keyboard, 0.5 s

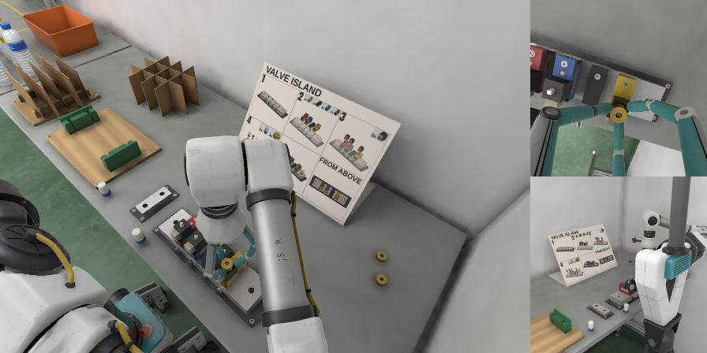R -65 588 275, -1 100 -1, 61 0 -79, 22, tips 0 -16 199, 17 10 200, -15 9 200. Base. Camera 696, 2 75 66, 100 -2 0

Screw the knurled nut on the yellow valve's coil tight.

> f1 k1 e40 x17 index 1 1 0 middle 0 -1 -1
